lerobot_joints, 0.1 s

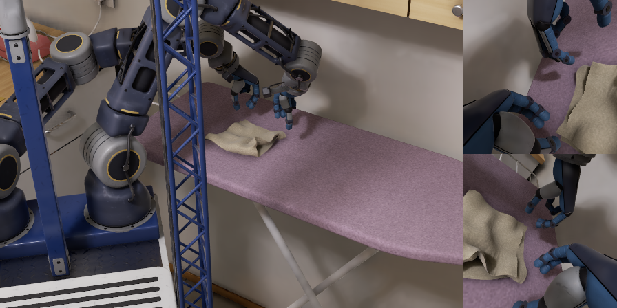R joints 69 23 -17 108 47 59 -117, 348 -549 946, -9 -1 -100, 99 8 -9, 52, tips 13 8 104, 20 72 105, 5 73 105, -8 33 55. L joints -30 75 91 73 -93 70 35, 458 -470 936, -3 11 -99, -31 94 12, 22, tips 12 -22 104, 20 -57 105, 5 -57 105, -8 -34 56. Torso joints 463. Camera -1206 -165 1906, 82 -13 -55, -18 -98 -3
{"right_j1.pos": 69.0, "right_j2.pos": 22.8, "right_j3.pos": -16.6, "right_j4.pos": 108.5, "right_j5.pos": 46.7, "right_j6.pos": 58.8, "right_j7.pos": -117.2, "right_grip.pos": 64, "right_thumb_x.pos": 12.6, "right_thumb_y.pos": 8.1, "right_thumb_z.pos": 104.4, "right_index_x.pos": 19.7, "right_index_y.pos": 72.0, "right_index_z.pos": 105.3, "right_middle_x.pos": 5.1, "right_middle_y.pos": 72.9, "right_middle_z.pos": 105.0, "right_ring_x.pos": -8.4, "right_ring_y.pos": 33.3, "right_ring_z.pos": 55.5, "left_j1.pos": -29.7, "left_j2.pos": 74.9, "left_j3.pos": 91.1, "left_j4.pos": 73.5, "left_j5.pos": -92.7, "left_j6.pos": 69.9, "left_j7.pos": 34.7, "left_grip.pos": 27, "left_thumb_x.pos": 12.2, "left_thumb_y.pos": -22.3, "left_thumb_z.pos": 104.3, "left_index_x.pos": 19.7, "left_index_y.pos": -56.8, "left_index_z.pos": 104.9, "left_middle_x.pos": 5.2, "left_middle_y.pos": -56.8, "left_middle_z.pos": 104.9, "left_ring_x.pos": -8.4, "left_ring_y.pos": -33.9, "left_ring_z.pos": 55.9, "t1.pos": 462.5}

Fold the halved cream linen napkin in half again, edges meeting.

{"right_j1.pos": 68.4, "right_j2.pos": 21.7, "right_j3.pos": -16.8, "right_j4.pos": 110.4, "right_j5.pos": 48.3, "right_j6.pos": 56.6, "right_j7.pos": -115.3, "right_grip.pos": 63, "right_thumb_x.pos": 12.6, "right_thumb_y.pos": 7.1, "right_thumb_z.pos": 104.4, "right_index_x.pos": 19.7, "right_index_y.pos": 71.0, "right_index_z.pos": 105.3, "right_middle_x.pos": 5.0, "right_middle_y.pos": 70.9, "right_middle_z.pos": 105.0, "right_ring_x.pos": -8.4, "right_ring_y.pos": 34.2, "right_ring_z.pos": 55.5, "left_j1.pos": -29.7, "left_j2.pos": 73.7, "left_j3.pos": 89.5, "left_j4.pos": 75.2, "left_j5.pos": -94.4, "left_j6.pos": 70.1, "left_j7.pos": 42.2, "left_grip.pos": 29, "left_thumb_x.pos": 12.2, "left_thumb_y.pos": -21.4, "left_thumb_z.pos": 104.4, "left_index_x.pos": 19.7, "left_index_y.pos": -57.4, "left_index_z.pos": 104.9, "left_middle_x.pos": 5.2, "left_middle_y.pos": -57.4, "left_middle_z.pos": 104.9, "left_ring_x.pos": -8.4, "left_ring_y.pos": -33.9, "left_ring_z.pos": 56.0, "t1.pos": 462.5}
